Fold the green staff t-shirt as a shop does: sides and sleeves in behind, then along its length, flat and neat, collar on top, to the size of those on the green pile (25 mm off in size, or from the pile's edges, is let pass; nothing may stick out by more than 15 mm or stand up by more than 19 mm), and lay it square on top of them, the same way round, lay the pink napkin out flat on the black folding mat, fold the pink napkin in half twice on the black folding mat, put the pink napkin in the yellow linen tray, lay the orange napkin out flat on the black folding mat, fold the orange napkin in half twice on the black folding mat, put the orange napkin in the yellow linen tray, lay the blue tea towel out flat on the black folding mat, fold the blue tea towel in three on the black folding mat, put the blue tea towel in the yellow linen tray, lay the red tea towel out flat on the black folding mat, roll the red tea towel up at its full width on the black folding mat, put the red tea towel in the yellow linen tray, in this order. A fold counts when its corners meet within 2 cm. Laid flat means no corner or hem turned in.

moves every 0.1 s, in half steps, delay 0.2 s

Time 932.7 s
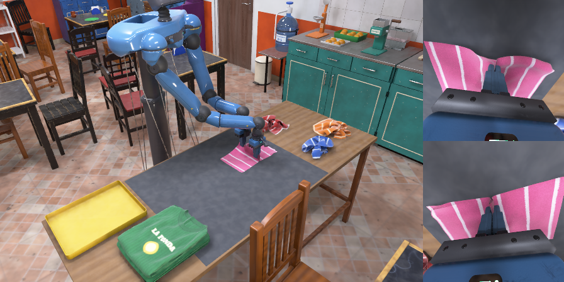C534 R558786635500600500421500438006e480716646 L539781658501600498579500561002e489726722

hold
hold
hold
hold
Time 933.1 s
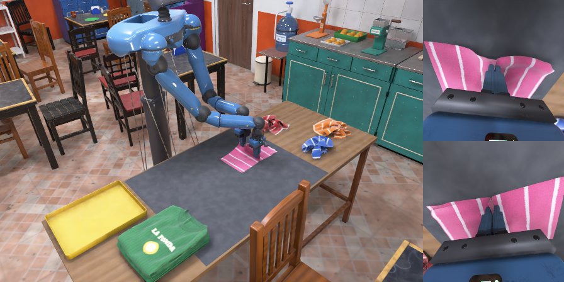C534 R558786635500600500421500438006e480716646 L539781658501600498579500561002e489726722

hold
hold
hold
hold
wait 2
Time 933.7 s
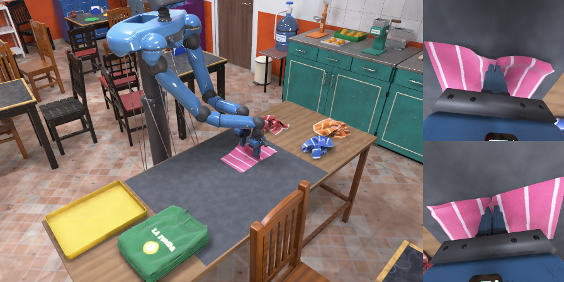C534 R558786635500600500421500438006e480716646 L539781658501600498579500561002e489726722

hold
hold
hold
hold
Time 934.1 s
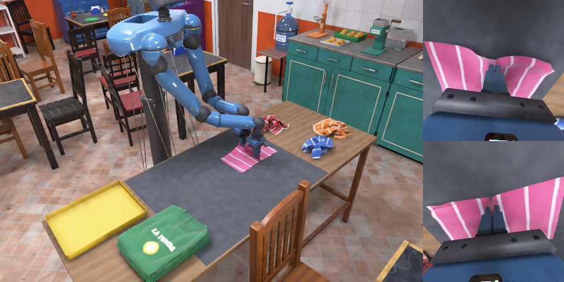C534 R558786635500600500421500438006e480716646 L539781658501600498579500561002e489726722

hold
hold
hold
hold
